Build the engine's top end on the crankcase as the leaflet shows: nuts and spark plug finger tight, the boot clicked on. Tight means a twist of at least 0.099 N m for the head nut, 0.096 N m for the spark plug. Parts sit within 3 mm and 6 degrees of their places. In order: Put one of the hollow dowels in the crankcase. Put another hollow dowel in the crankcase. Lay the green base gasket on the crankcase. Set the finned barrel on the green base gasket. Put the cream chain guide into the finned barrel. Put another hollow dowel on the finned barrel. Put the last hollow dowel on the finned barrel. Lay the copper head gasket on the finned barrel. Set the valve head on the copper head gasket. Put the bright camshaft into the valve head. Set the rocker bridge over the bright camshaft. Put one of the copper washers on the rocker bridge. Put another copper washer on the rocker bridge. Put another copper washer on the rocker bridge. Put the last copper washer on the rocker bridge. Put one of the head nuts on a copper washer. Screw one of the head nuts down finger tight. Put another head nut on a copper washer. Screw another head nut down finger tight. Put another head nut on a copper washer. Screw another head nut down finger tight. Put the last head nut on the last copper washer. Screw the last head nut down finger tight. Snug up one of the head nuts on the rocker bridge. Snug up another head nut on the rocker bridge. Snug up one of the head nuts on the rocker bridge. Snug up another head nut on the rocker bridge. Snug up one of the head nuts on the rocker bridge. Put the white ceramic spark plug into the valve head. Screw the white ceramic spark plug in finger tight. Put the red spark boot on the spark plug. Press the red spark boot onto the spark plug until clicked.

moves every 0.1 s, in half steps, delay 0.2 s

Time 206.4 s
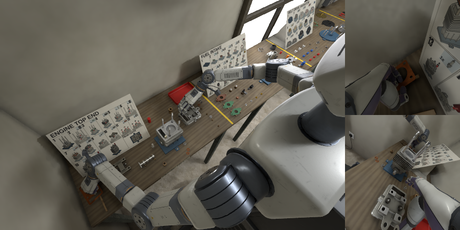C558 R524716396500600500419500442096t514472614i521621615m504622615r487623612l472618591e618644399 L393739291509599506571489570004t518465607i518437608m506456574r490459566l478461560e473673256

Lt500499498i501505498m500500497r500500497l501500497
hold
Lt500498499i501505498m500500497r500500497l501500497
Lm500500497r500500497l500500498
R501500501 Lm500500497l500500498
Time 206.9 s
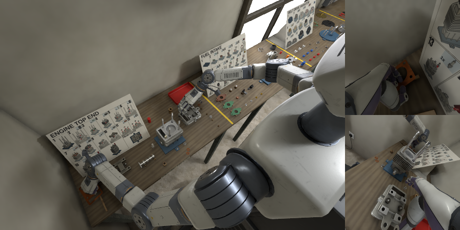C558 R523716396500600500419500442096t514472614i521621615m504622615r487623612l472618591e618644399 L393739291509599506571489570002t518464605i518438608m506456572r490459564l479461557e473673256

L501498501m500500497r500500497l500500498
L501494501m500500497l500499498
L503492500m500500497r500499497l500499498
L503488500i501505498m500500497r500499497l500499498
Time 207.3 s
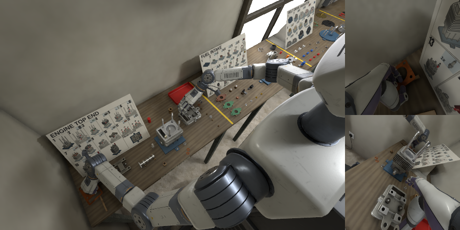C558 R523716396500600500419500442096t514472614i521621615m504622615r487623612l472618591e618644399 L393739291509599506571489570002t518463605i518438608m506456569r490460561l479461555e473673256

L503486500i500503499l500499498
L500484500m500499499r500499499
L500486500t500499500i500501500m500500501r500499501l500500501
L499486501i500501499m500500502
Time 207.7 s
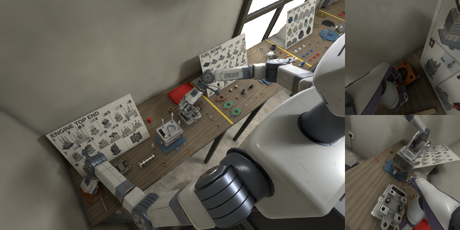C558 R524716396500600500419500442096t514472614i521621615m504622615r487623612l472618591e618644399 L393737291509599506571489569001t518464605i518439608m506456565r490459558l478459552e473673255

L499490501m500500503r500500502l501501502
Lm500500502
hold
hold
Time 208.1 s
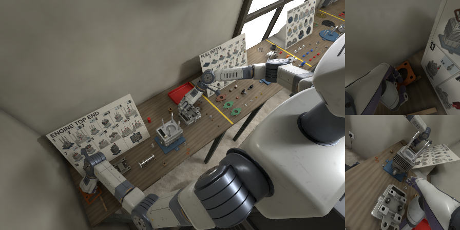C558 R524716396500600500419500442096t514472614i521621615m504622615r487623612l472618591e618644399 L393735291509599506571489570001t517464605i518439608m506456566r490458559l478459553e473673255

L501492499
L501484499
L503472500
L504464502
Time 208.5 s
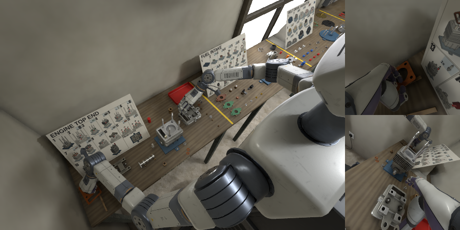C558 R524716396500600500419500442096t514472614i521621615m504622615r487623612l472618591e618644399 L393734291510599506571489570001t517463605i518439608m506456567r490458559l479460554e473673254

L507452502500502500500
L511444503500506500500i501503499
L524436508500514503500t501499499m500500499r500500499
L538434514500522503500t501498499l500499499
